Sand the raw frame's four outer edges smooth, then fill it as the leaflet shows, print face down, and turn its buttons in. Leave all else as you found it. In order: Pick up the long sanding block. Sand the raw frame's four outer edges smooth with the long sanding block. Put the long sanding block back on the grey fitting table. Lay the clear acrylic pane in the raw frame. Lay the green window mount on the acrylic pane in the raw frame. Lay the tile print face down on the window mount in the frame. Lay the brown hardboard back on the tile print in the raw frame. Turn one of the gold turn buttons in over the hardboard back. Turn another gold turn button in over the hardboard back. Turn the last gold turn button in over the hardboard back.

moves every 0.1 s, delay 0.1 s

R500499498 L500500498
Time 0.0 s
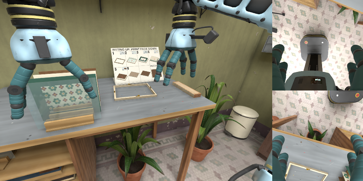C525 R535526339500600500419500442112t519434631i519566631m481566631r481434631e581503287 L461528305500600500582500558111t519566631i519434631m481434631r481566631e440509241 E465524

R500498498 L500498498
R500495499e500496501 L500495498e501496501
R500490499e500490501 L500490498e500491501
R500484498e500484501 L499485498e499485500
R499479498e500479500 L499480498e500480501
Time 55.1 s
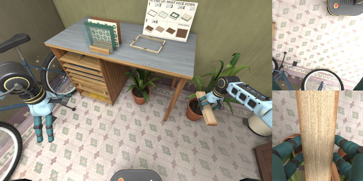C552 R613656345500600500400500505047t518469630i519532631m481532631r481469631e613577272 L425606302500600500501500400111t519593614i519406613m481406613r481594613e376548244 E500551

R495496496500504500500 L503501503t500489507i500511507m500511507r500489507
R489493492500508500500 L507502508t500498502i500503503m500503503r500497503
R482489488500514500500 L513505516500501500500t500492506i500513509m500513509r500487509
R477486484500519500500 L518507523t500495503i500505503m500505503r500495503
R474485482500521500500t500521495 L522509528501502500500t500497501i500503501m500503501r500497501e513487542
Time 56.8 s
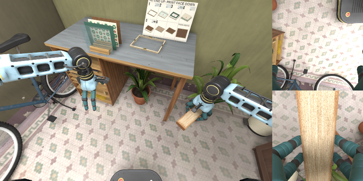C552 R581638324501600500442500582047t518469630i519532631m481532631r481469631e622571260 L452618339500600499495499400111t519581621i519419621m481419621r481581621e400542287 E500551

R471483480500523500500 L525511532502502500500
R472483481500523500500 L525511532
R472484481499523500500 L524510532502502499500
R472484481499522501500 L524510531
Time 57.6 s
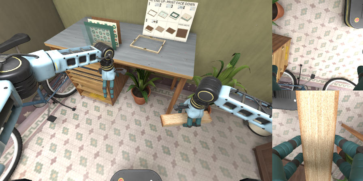C552 R562628311500600500493500600047t518469630i519532631m481532631r481469631e621573261 L469626361500600499492499400111t519581621i519419621m481419621r481581621e426550301 E500551

L502501503
R497498498
hold
hold
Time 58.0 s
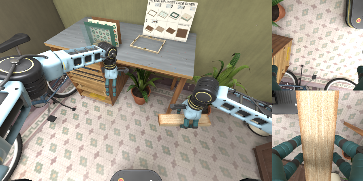C552 R559627309500600499500501600047t518469630i519532631m481532631r481469631e620574263 L471627364500600499491499400111t519581621i519419621m481419621r481581621e430552302 E500551

L499499499
hold
R499498498 L498499499
hold
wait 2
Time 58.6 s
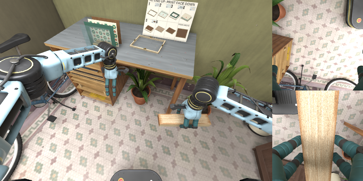C552 R559626309500600499500501600047t518469630i519532631m481532631r481469631e620574263 L471627364500600500491500400111t519581621i519419621m481419621r481581621e430551302 E500551

hold
B503500499
B508501497
B513502495
B518502493
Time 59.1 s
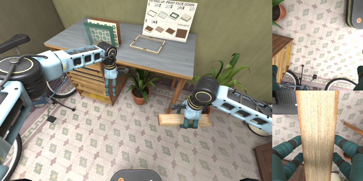C552 R559626309500600500500500600047t518469630i519532631m481532631r481469631e620574264 L471626364500600500491500400111t519581621i519419621m481419621r481581621e430552303 E500551

L498500500 B524502491
B529502490
B534503488
B538504486
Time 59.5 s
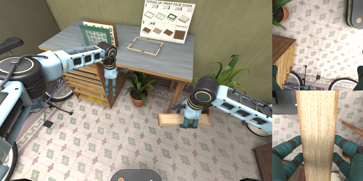C552 R559626309500600499500501600047t518469630i519532631m481532631r481469631e620574263 L471626364500600500491500400111t519581621i519419621m481419621r481581621e430552303 E500551

B542504484
R499499499 B545504483
B549504482
B552504481
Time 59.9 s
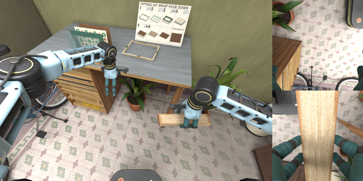C552 R559626309500600499500501600047t518469630i519532631m481532631r481469631e620574263 L471626364500600500491500400111t519581621i519419621m481419621r481581621e430552302 E500551

B554504480
B555505480
B557505479
B558505479
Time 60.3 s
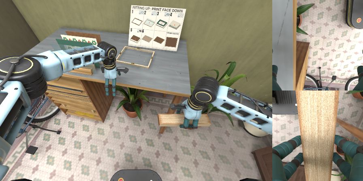C552 R559626309500600499500501600047t518469630i519532631m481532631r481469631e620574263 L471627364500600500491500400111t519581621i519419621m481419621r481581621e430551302 E500551

B558505479
B557505479
B557505479
B556504480
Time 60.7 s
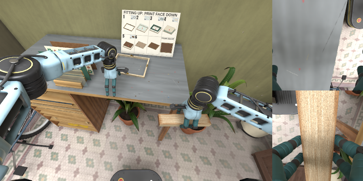C552 R559626309500600499500501600047t518469630i519532631m481532631r481469631e620574262 L471627364500600500491500400111t519581621i519419621m481419621r481581621e430551302 E500551

B553504480
B551504481
B548504482
B545504484
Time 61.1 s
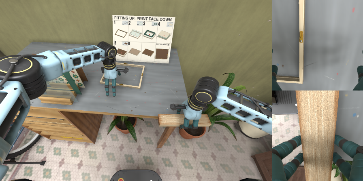C552 R559626308500600499500501600047t518469630i519532631m481532631r481469631e620574262 L471627364500600500491500400111t519581621i519419621m481419621r481581621e429551301 E500551

B541504485
B537504486
B532503488
B528502490
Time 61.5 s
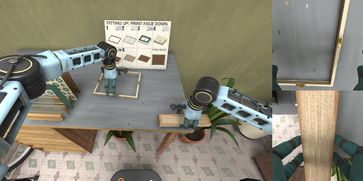C552 R559626308500600499500501600047t518469630i519532631m481532631r481469631e620574262 L471627364500600500491500400111t519581621i519419621m481419621r481581621e429551301 E500551

B523502492
L500499498 B518502493
B512501495
R499499498501500500500 B506501498
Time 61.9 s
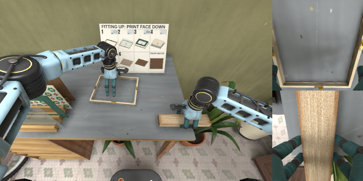C552 R559626308500600499500501600047t518469630i519532631m481532631r481469631e620574262 L471626363500600500491500400111t519581621i519419621m481419621r481581621e429551301 E500551

hold
hold
hold
hold
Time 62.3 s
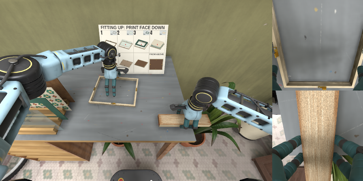C552 R559626308500600500500500600047t518469630i519532631m481532631r481469631e620574262 L471626364500600500491500400111t519581621i519419621m481419621r481581621e429551302 E500551

hold
L501508498
L502517496
L503525494
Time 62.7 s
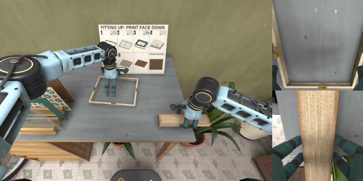C552 R559627309500600500500500600047t518469630i519532631m481532631r481469631e620574262 L471627364500600500491500400111t519581621i519419621m481419621r481581621e430552302 E500551

L503528495500501500500
L502524497
L501519497
L500513498501500500500
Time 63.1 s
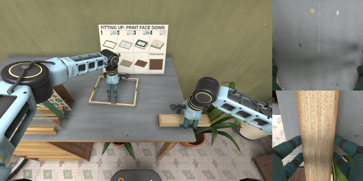C552 R559626309500600500500500600047t518469630i519532631m481532631r481469631e620574262 L472636363500600499490499400111t519581621i519419621m481419621r481581621e432557302 E500551

L499509498
hold
hold
hold
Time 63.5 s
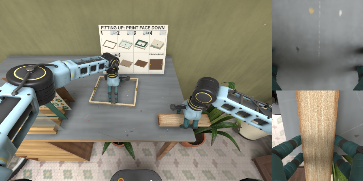C552 R559626309500600500500500600047t518469630i519532631m481532631r481469631e620574263 L472639363500600500490500400111t519581621i519419621m481419621r481581621e433558302 E500551

L499501499t500505497i500494497m500494497r500506497
L499499499t500507496i500492496m500492496r500508496
Lt500513491i500485489m500485489r500515489
L499499498t500513490i500487489m500487489r500511492
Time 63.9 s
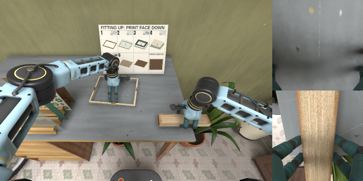C552 R559627309500600500500500600047t518469630i519532631m481532631r481469631e620574263 L472639363500600500490500400111t519585619i519414619m481414619r481586619e433558302 E500551

L499500498i500485487m500485487r500512490
Lt500513488i500484485m500483485r500513488
Lt500515485i500482482m500482482r500515486
Lt500516484i500481480m500481480r500516484
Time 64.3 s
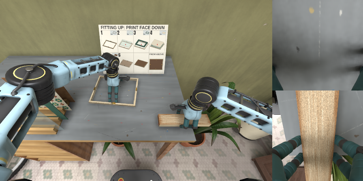C552 R559626309500600500500500600047t518469630i519532631m481532631r481469631e620574262 L472639363500600500490500400111t519586620i519415621m481415621r481586620e432558302 E500551

L499497498t500518482i500479478m500479477r500517482
L500493498t500519480i500478475m500478475r500518480
L501485498t500520478i500476473m500476473r500520479
Rt500520496i499465487m499465487 L504478496t500521477i500475471m500475471r500521477
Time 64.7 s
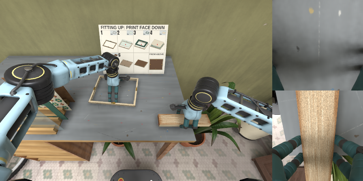C552 R559626309500600500500500600047t518469630i519532631m481532631r481469631e620574262 L472639362500600500490500400111t519587620i519415621m481415622r481587620e432558302 E500551

L513475490500499500500t500522475i500473468m500473468r500521475
L522477485500498500500t500522474i500472465m500471465r500522474
L525483483t500523473i500470463m500470463r500522473
L522490485500498500500t500523471i500469460m500469460r500523471
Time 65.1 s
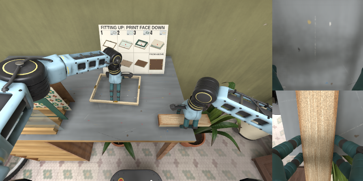C552 R559626309500600500500500600047t518469631i519532631m481532631r481469631e620574262 L477630360500600500492500400111t519588619i519416622m481416622r481588619e431553302 E500551

L514495490i500468458m500468458r500524470
L506498495t500524470i500467455m500467455r500525468
Li500467453m500467453r500525466
Li500466452m500466452r500526465
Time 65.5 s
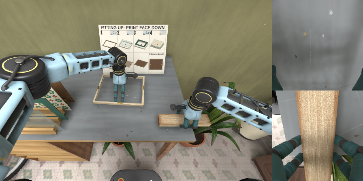C552 R559626309500600500500500600047t518469631i519532631m481532631r481469631e620574262 L482629357500600500493500400111t519588619i519416621m481416621r481588619e432552302 E500551

Li500466451m500466451r500527463
Lt500525469r500528462 B499500500
Lm500466451 B491499500
Lt500522470i500472459m500472459r500525464 B476499500
L500497496500500500500i500472458m500472458 B461498500
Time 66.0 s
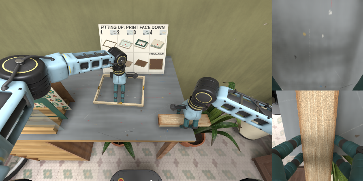C552 R559627309500600500500500600047t518469631i519532631m481532631r481469631e620574261 L482629356500600500493500400111t518590616i519411617m481411617r481590616e432552301 E500551

Lr500526462 B452497499
L499496494i500472458 B451497499
Lr500526461 B457497500
Lt500523469r500526460 B470498500
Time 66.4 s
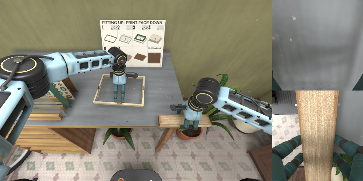C552 R559626308500600501500499600047t518469631i519532631m481532631r481469631e620574263 L482628357500600500493500400111t518591616i519412617m481412617r481591616e432552304 E500551

Lr500527459 B486499500
Lr500527458
Li500471457m500471457r500527457
Lt500523468r500527456
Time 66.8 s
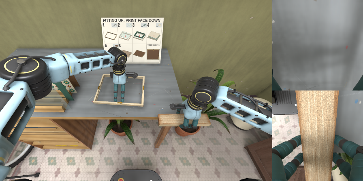C552 R559626310500600500500500600047t518469631i519532631m481532631r481469631e620574264 L482629357500600500493500400111t518591616i519412618m481412618r481590616e433552304 E500551

hold
Lm500471456
Lt500523467i500470456r500527456
hold
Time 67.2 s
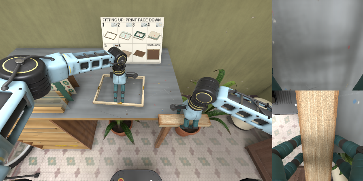C552 R559626309500600500500500600047t518469631i519532631m481532631r481469631e620574262 L482629357500600500493500400111t518591616i519412618m481412618r481591616e432552303 E500551

Li500470455m500470455
hold
Lt501523468m500469453
Li500469454
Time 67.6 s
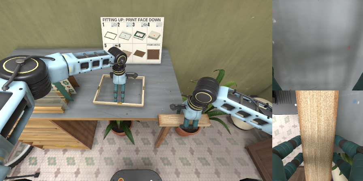C552 R559627309500600500500500600047t518469631i519532631m481532631r481469631e620574262 L482629357500600500493500400111t518591616i519413618m481413619r481591615e432552302 E500551

Lt501522469
hold
R493499497 L503501497t501522468i500469453
R479499493 L511502492500499500500
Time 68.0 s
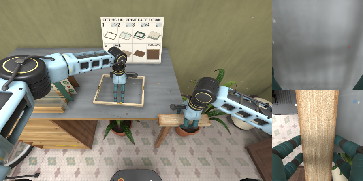C552 R559626309500600500500500600047t518469631i519532631m481532631r481469631e620574262 L482629357500600500493500400111t518591616i519413619m481413619r481591615e432552302 E500551

R464499487 L523505485
R450499483 L535508477501498500500
R442499481 L544510472501497500500t501522469
R439499480 L549511469501497499500
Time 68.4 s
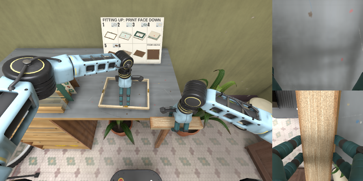C552 R546627305500600500500500600047t518469631i519532631m481532631r481469631e615579267 L491631352499600500495500400111t519591616i519413619m481413619r481591615e435552303 E500551

R439499479e457516534 L548511470500497499500
R440500480501500501500e459503537 L545512472501497499500t501522470
R449502482505500501500e464498531 L536512477
R464507487511500500500 L523514484t501522471
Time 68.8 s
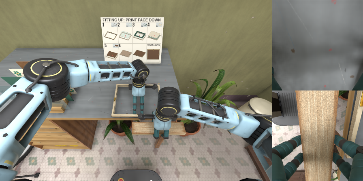C552 R525627298500600501500499600047t518468631i519532631m481532631r481469631e600586279 L508635342500600501499501400111t519591616i519413618m481413619r481591616e445555303 E500551

R477510491517500500500 L510513492
R485513493520500501500 L503511497t501522470
R488514494521500501500 L500508498
R489515495522499501500
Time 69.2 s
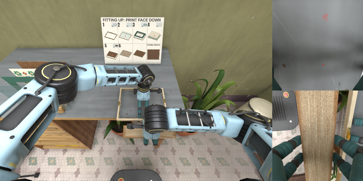C552 R517631296501598521500479598047t518468631i519532631m481532631r481469631e592588283 L512639340500600500500500400111t519591616i519413619m481413619r481591616e450557303 E500551

R490515496522499500500 Lt501522469
R490514496522500500500
R492512496522500500500 Lt501523469
R494509496522500501500
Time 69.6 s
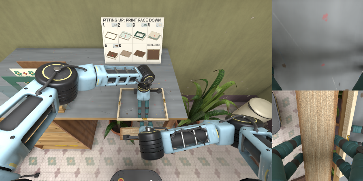C552 R514636295501589546500454589047t518468631i519532631m481532631r481469631e589592283 L512639340500600500500500400111t519591616i519413619m481413619r481591616e450558303 E500551

R496506497522499500500
R497504497522499500500 Lt501522469
R498503497522500500500
R498502497522500500500
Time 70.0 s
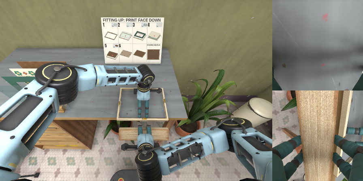C552 R512638295500574568500432574047t518468631i519532631m481532631r481469631e585595282 L512639340500600500500500400111t519591616i519413619m481413619r481591616e450558303 E500551

R499502498522500500500 Lt501522470
R500502498522500500500e491512490
R504501500522500500500e499513486
R514501503522500500500e509510484 Lt501522471
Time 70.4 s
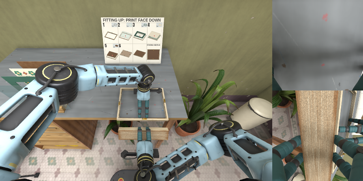C552 R512639295500553585500415553047t518468631i519532631m481532631r481469631e581598280 L512639340500600500500500400111t519591616i519413619m481413619r481591616e450558303 E500551

R523500506522500500500e518505484
R528500508522500500500e524502484
R530500509522500500500e525500484
R531500510522500500500e524500483 Lt501522470
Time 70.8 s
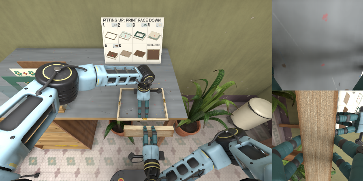C552 R519638298501529596500404529047t518468631i519532631m481532631r481469631e585601274 L512639340500600500500500400111t519591616i519413619m481413619r481591616e450558303 E500551

R530500510521500499500e522500483
R527500508519500499500e519500483
R520500509514500500500e515500485
R512500514508500500500e512500488
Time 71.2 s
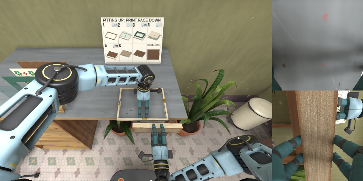C552 R529638301501505600500400505047t518468631i519532631m481532631r481469631e593601268 L512639340500600500500500400111t519591616i519413619m481413619r481591616e450558303 E500551

R505500518e509500491 Lt501522469
R501500517e506500494
R500500513e504499496
hold
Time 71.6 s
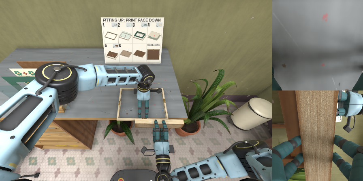C552 R531638307501500600500400500047t518468631i519532631m481532631r481469631e596601265 L512639340500600500500500400111t519591616i519413619m481413619r481591616e450558303 E500551

Lt501522470
R500499502t501521495i499466487m499465487r499535487
L500507499501500500500
Lt501522471
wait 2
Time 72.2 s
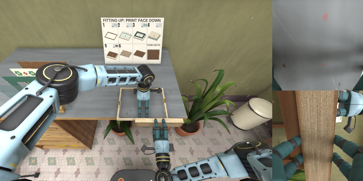C552 R531638308500500600500400500047t519468631i519532630m481532631r481468631e597601265 L512639340500600500500500400111t519591616i519413618m481413619r481591616e450558304 E500551

R489499503
R466499504 Lt501522470
R444500504
R431499505
R427499505 L500507498
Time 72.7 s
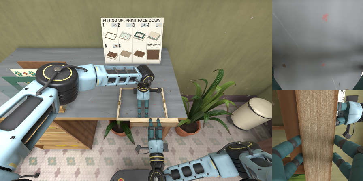C552 R522638308501500600500400500047t519468631i519532630m481532631r481468631e589605265 L512639341500600500500500400111t519591616i519413619m481413619r481591616e450558304 E500551

R426498505 Lt501522469
R447498505
R492498504
R536499504
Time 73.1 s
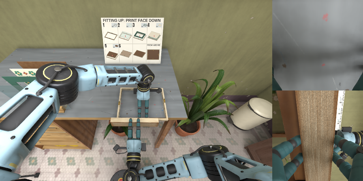C552 R499638308501500600500400500047t519468631i519532630m481532631r481468631e569611264 L512639341500600500499500400111t519591616i519413618m481413619r481591616e450558304 E500551

R563499504
R572499505 Lt501522469
R574499505 Lt501522470
R552499505
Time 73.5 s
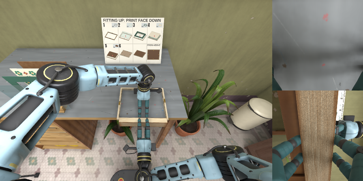C552 R515638308500501600500400501047t519468631i519532630m481532630r481468631e585608263 L512639341500600500499500400111t519591617i519413618m481413619r481591616e451558304 E500551

R507499505 Lt501522471
R463499505
R436499505
R426499505 L499507497501500500500
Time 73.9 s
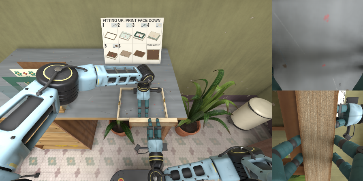C552 R521638309500500600500400500047t519468631i519532630m481532630r481468631e590606262 L512639341500600500500500400111t519591616i519413618m481413618r481590616e450558304 E500551

R425498505
R447498505
R493498504
R536498504
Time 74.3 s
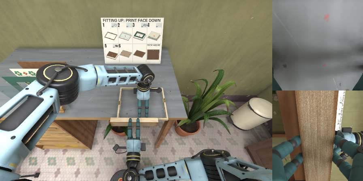C552 R499638309501500600500400500047t519468631i519532630m481532630r481468631e570613261 L512639341500600500500500400111t519590616i519413618m481413618r481590616e451558304 E500551

R563499504 Lt500522470
R573499504
R574499505
R552499505
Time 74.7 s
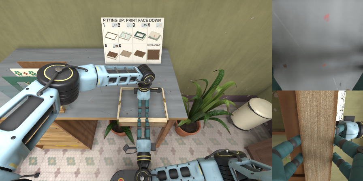C552 R515638309500501600500400501047t519468631i519532630m481532630r481468631e585609259 L512639341500600500500500400111t519590617i519413618m481413618r481590616e451558303 E500551

R506499505
R464499505
R437499505 Lt500522470
R427498505 Lt500522471
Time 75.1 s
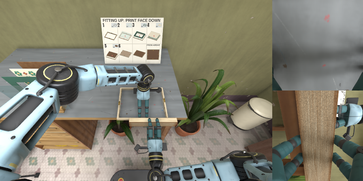C552 R521638309500500600500400500047t519468631i519532630m481532630r481468631e590607258 L512639341500600500501500400111t519590617i519413618m481413618r481590616e450558304 E500551

R424498505
R446497505
R492498504
R536498504
